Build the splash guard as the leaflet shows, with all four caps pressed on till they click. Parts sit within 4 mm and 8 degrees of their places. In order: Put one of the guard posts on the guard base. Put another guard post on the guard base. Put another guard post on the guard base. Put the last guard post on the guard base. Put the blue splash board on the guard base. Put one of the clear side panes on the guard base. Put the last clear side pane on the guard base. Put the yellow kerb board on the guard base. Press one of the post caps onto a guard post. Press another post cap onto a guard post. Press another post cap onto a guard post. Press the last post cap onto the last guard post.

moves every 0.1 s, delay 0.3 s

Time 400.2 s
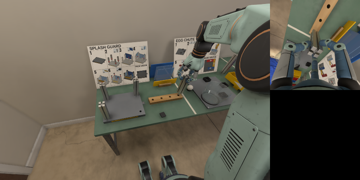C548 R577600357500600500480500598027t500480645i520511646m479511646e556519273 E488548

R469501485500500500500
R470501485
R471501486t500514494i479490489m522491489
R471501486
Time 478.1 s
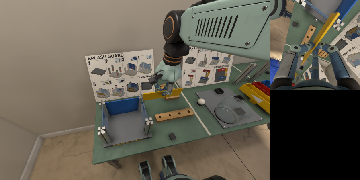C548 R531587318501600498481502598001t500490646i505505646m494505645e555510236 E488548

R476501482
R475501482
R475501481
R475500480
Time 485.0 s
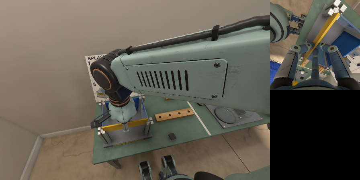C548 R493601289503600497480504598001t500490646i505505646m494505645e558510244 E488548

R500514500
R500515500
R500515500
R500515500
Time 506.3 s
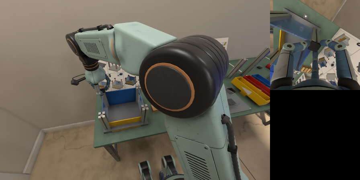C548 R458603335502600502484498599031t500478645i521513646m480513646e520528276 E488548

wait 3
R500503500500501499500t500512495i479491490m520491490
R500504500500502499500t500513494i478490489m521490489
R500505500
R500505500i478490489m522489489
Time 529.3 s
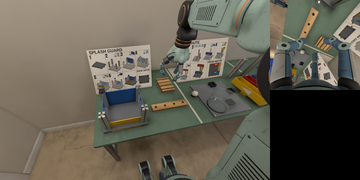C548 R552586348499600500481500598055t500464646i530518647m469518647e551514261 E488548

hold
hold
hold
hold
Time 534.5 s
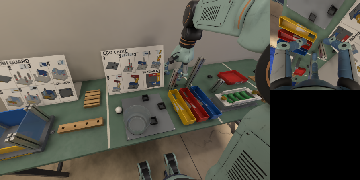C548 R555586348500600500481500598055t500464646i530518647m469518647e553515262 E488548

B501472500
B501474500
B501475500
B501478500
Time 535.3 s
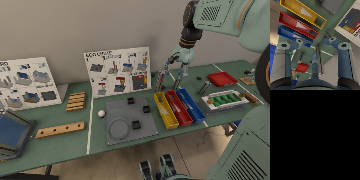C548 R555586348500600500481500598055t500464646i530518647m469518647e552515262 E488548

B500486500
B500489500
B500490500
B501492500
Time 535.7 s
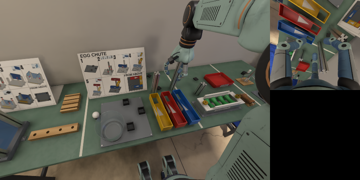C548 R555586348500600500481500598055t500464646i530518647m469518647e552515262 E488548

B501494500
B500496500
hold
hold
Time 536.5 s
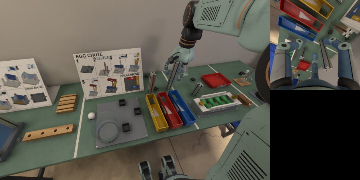C548 R555586349500600500481500598055t500464646i530518647m469518647e551515262 E488548

R498495503500508500500
R496492505500512500500
R495490507500516500500
R495489508500517500500
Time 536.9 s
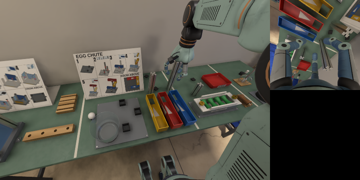C548 R554585349500600500485500599055t500464646i530518647m469518647e551515262 E488548

R495489508500517500500
R495489507500518500500
R494489507500518500500
R495490508500517501500
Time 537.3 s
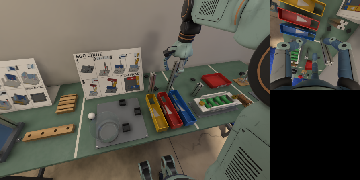C548 R553581352500600500508500600055t500464646i530518647m469518647e551516265 E488548

R496492509500517501500
R496495511500517500500
R496497513500517500500
R496499515500518500500
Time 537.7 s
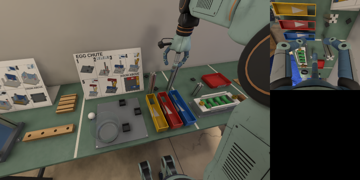C548 R550576355500600500535500594055t500464646i530518647m469518647e551517269 E488548

R496501516500518500500
R496501517500517500500
R496501517501517500500
R496501516501517500500
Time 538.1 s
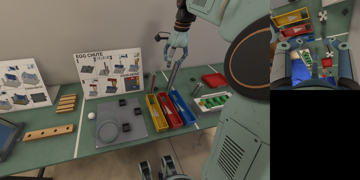C548 R549575361500600500558500581055t500464646i530518647m469518647e551521275 E488548

R496501515500517500500
R496501516500517500500
R496501517500518500500
R496501517500517500500
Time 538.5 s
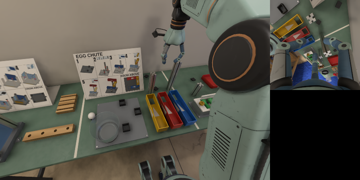C548 R547576368500600500577500563055t500464646i530518647m469518647e550525283 E488548

R495501516500517500500
R495501516501517500500
R496500516501517500500
R496500516500518501500
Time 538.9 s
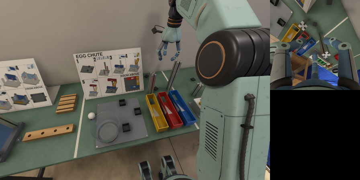C548 R545576376500600500591500541055t500464646i530518647m469518647e549532292 E488548

R496501517500518501500
R497503517500517500500
R497506515500517500500
R498514511499516500500
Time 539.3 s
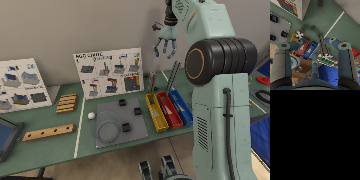C548 R543576383500600500599500515055t500464646i530518647m469518647e549541301 E488548

R499523508498514500500
R500531507498513500500
R501536505498513499500
R502538504498513499500
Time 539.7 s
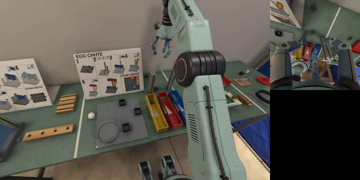C548 R542580388500600499599500490055t500464646i530518647m469518647e548550308 E488548

R502537503498511500500
R501537501499506500500
R501538499500502500500m501500500
R501537497
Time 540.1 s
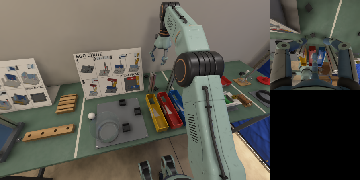C548 R543596390500600495596499471055t500464646i530518647m469518647e548550308 E488548

R501537496
R501536497
R500535497
R500527497
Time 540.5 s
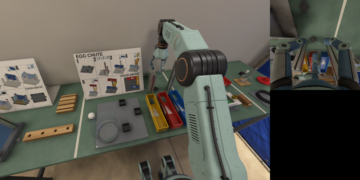C548 R543613390500600494594498467055t500464646i530518647m469518647e548547306 E488548

R501518497
R501510498
R500505499
hold
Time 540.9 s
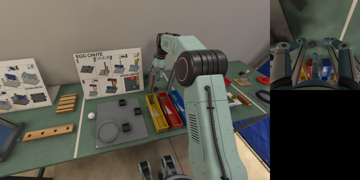C548 R543626388500600495594498467055t500464646i530518647m470518647e548547306 E488548

hold
R500500500
hold
hold
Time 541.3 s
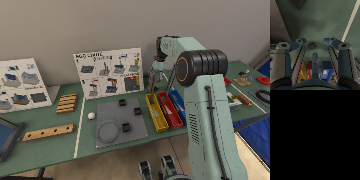C548 R543629388500600495594499467055t500464646i530518647m470518647e548547306 E488548

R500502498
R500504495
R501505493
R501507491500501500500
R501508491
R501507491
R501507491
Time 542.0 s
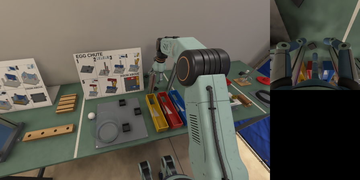C548 R543630386500600495594499467055t500464646i530518647m470518647e548545305 E488548

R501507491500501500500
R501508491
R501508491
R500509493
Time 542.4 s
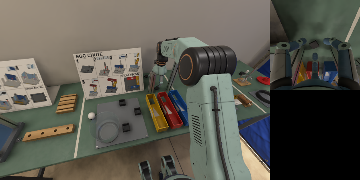C548 R544634382500600495594499466055t500464646i530518647m470518647e548542302 E488548

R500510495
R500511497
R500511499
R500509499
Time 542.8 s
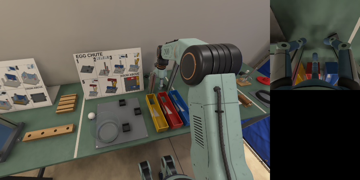C548 R544638378500600495594499466055t500464646i530518647m470518647e548541301 E488548

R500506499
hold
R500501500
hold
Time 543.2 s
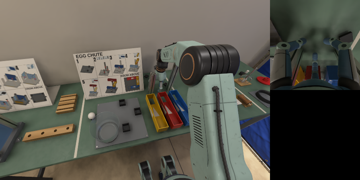C548 R544642377500600495594499466055t500464646i530518647m470518647e548542302 E488548

hold
hold
Ri501500500
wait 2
R500499504
R499497508501500500500
R499495512502499500500
R499493515503499500500
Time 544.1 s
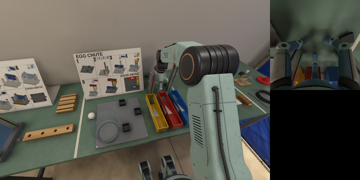C548 R544642378500600495594499466055t500464646i531518647m470518647e548543303 E488548

R499493516502499500500
R498493516502498500500
R498493516502495500500
R499495514502492500500
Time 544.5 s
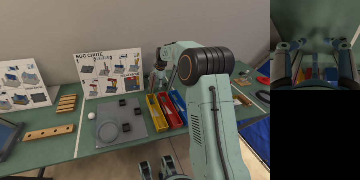C548 R544639384500600498594499467055t500464646i531518647m470518647e548545305 E488548

R499497512501489500500
R500498511500486500500
R500499510500484500500
R500499511501483500500
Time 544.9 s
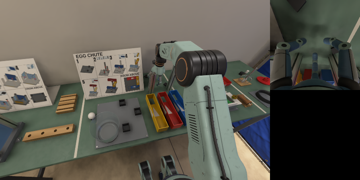C548 R543637391500600500598500478055t500464646i531518647m470518647e548549307 E488548

R500499510500483500500
R500499510500483500500
R501500508500483500500
R501499505500483500500
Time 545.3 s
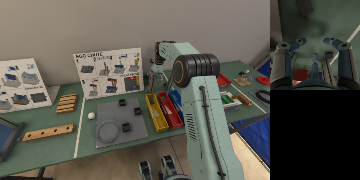C548 R543636395500600500600500503055t500464646i531518647m470518647e548554311 E488548

R501500501500484500500
R501500499500484500500
R501500498500483500500
R502501497500483500500
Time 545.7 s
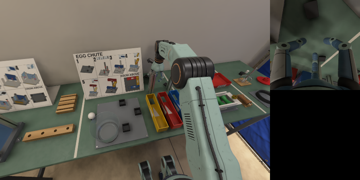C548 R543636397500600500596500528055t500464646i531518647m470518647e548556312 E488548

R504502495500484500500
R506502493500485500500
R506501493500488500500
R505501494500492500500
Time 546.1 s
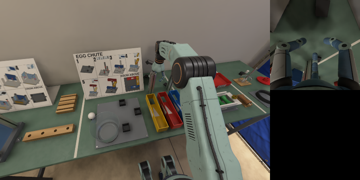C548 R544637396500600500586500552055t500464646i531518647m470518647e549554311 E488548

R503501497500495500500
R501500499500497500500
hold
hold
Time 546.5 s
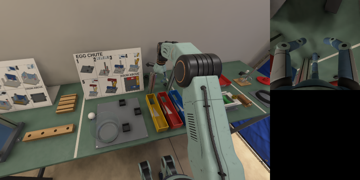C548 R547637394500600500578500563055t500464646i531518647m470518647e549552310 E488548

hold
Rm487507501
hold
Rm487508501
Rm486508500
Rm486508499
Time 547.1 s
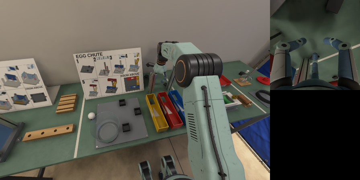C548 R547637393500600500577500564059t500464646i531518647m464521647e549552310 E488548

Rm488507499
Rm491505499
Rm493504499
Rm494503500
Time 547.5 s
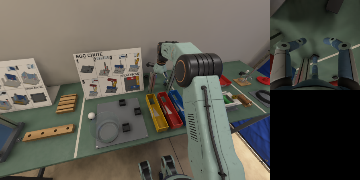C548 R547637393500600500577500564072t500464646i531518647m448530648e549552310 E488548

Rm495503500
Rm496502500
Rm496502500
hold
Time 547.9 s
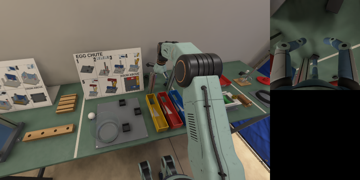C548 R547637393500600500577500564079t500464646i531518647m438536647e549552310 E488548

R500501499
R501502499
R502503500
R502505500
R502505499
R502505499
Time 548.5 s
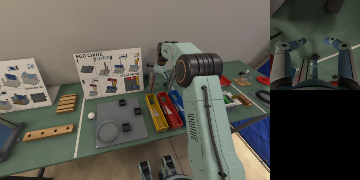C548 R547638393500600500577500564082t500464646i531518647m434538647e550552310 E488548

R501504500
R500503500
Rm502499500
Rm503499500
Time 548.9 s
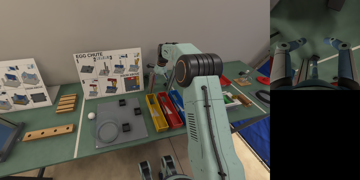C548 R548640393500600500577500564083t500464646i531518647m433538647e550552310 E488548

Rm504498500
Rm505497501
R500501500m505497502
Rm506497503
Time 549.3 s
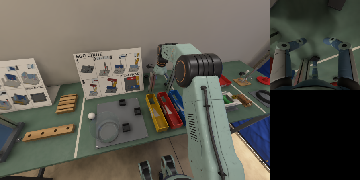C548 R548640393501600500577500564083t500464646i531518647m433539646e550552310 E488548

Rm505497503
Rm505497503
Rm505498503
Rm504498503
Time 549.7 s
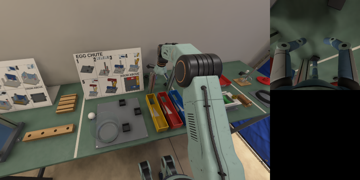C548 R548640393501600500577499564082t500464646i531518647m434538646e550552310 E488548

hold
Rm504497501
Rm501499499
Rm504497501
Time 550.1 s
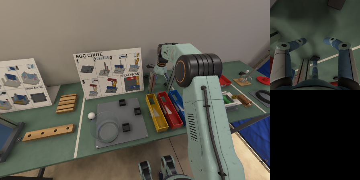C548 R548640393501600500577499564082t500464646i531518647m434539648e550552310 E488548

hold
R500502500m504497501
hold
hold
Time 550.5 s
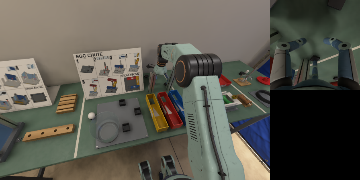C548 R548640393501600500577499564082t500464646i531518647m434538647e550552310 E488548

hold
hold
hold
hold
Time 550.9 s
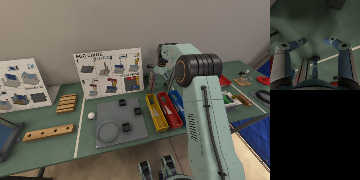C548 R548640393501600500577499564082t500464646i531518647m434538647e550552310 E488548

R498502500m504497500
R497502501
R497502502
R496502502
R495501501
R495501501
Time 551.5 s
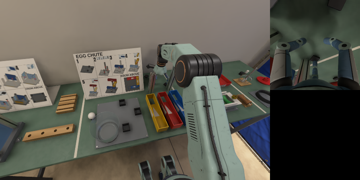C548 R547640393501600500577499564082t500464646i531518647m434538646e549552310 E488548

R496502502m503498500
Rm503498500
hold
R499501500
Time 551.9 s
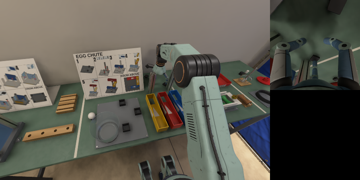C548 R546640394501600500577499564082t500464646i531518647m434537646e549553310 E488548

hold
Rm503498500
hold
hold
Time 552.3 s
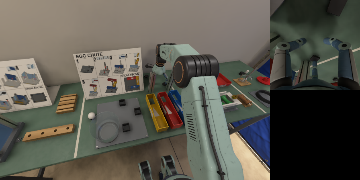C548 R545640394501600500577500564081t500464646i531518647m435537645e549553310 E488548

Rm503498500
hold
Rm519490502
Rm520489502
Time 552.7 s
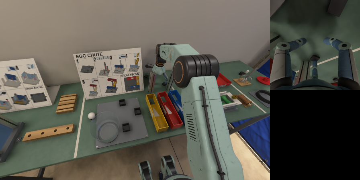C548 R545640394500600500577500564081t500464646i531518647m436536644e549553310 E488548

Rm521490502
Rm521490499
Rm521491499
Rm518491498
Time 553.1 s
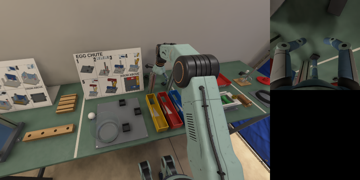C548 R545640394501600500577499564072t500464646i531518647m447530645e549553311 E488548

Rm514494500
Rm509496500
Rm507497500
Rm507496499
